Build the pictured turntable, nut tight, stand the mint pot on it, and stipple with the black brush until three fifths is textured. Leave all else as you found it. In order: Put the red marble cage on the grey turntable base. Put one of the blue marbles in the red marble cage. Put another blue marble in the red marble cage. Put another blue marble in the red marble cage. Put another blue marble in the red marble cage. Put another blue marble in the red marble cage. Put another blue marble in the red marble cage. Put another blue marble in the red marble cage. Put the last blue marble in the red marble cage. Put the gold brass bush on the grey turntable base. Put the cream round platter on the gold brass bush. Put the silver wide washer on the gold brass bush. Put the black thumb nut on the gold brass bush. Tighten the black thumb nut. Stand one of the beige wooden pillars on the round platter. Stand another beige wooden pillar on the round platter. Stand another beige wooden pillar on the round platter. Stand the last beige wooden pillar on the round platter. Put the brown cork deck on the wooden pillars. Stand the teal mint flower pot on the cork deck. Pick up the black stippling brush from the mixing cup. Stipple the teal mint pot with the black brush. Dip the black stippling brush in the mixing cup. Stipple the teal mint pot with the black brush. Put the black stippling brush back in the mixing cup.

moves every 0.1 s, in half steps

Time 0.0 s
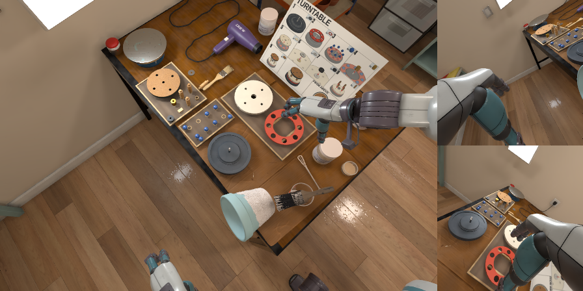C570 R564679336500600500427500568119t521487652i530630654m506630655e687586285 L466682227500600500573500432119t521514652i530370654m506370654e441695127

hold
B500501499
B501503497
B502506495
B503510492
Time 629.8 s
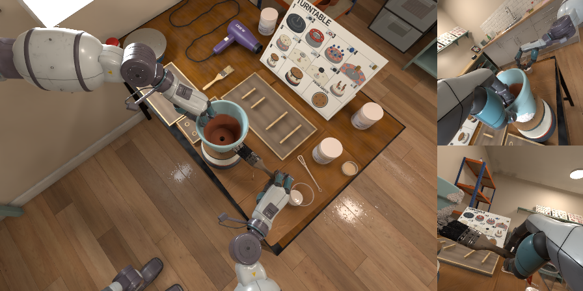C570 R542699295528569567562434542014t522543652i533576654m509577653e530670134 L479673340513599503405512529001t522453653i534432654m509432654e338600336

R523508477
R522504481e510488482
R514502492
hold
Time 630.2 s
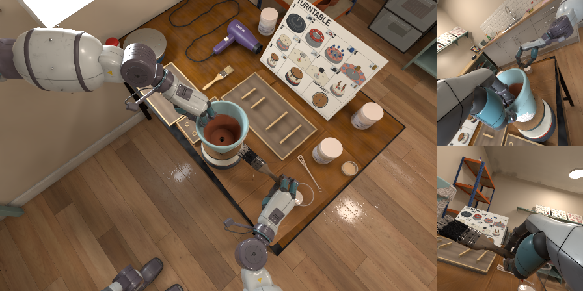C570 R546700292528569567562434542014t522543652i533576654m509577653e532669131 L479673340513599503405512529001t522453653i534432654m509432654e338600336

hold
hold
hold
R482508488500510500500
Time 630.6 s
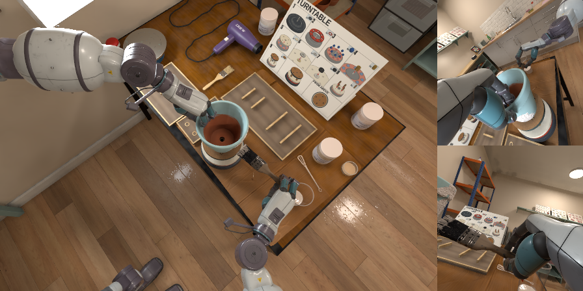C570 R546700292528569567562434542014t522543652i533576654m509577653e532669131 L479673340513599503405512529001t522453653i534432654m509432654e338600336

R463518479500518500500
R445526473500524502500
R443522475500528500500e452550515
R441522479500528500500
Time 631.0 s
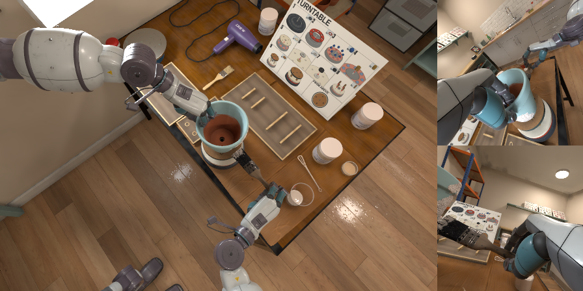C570 R536705286539569561568434531014t522543652i533576654m509577653e524677131 L479673340513599503405512530001t522453653i534432654m509432654e338600336

R448522485500524500500
R462514495500516500500
R476502507
R486494514e497506522
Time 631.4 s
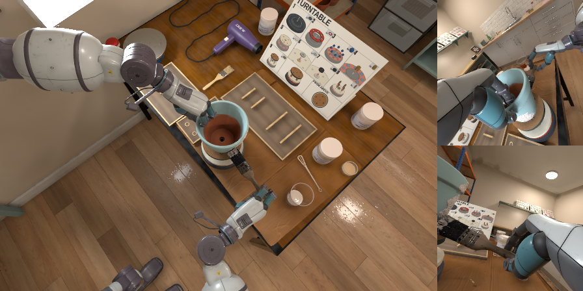C570 R529707286544569558571434525014t522543652i533576654m509577653e517684135 L479673340513599503405512529001t522453653i534432654m509432654e338600336

R490496514
R494496510
R498500502
R506504490
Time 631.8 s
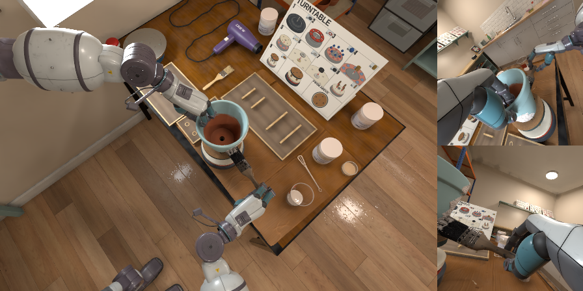C570 R529706287544569557571434524014t521543652i533576654m509577653e517684138 L479673340513599503405512529001t522454653i534432654m509432654e338600336

R511504478500500500500
R501492470500506500500
R481474472500514500500e490508498
R469464477500518500500
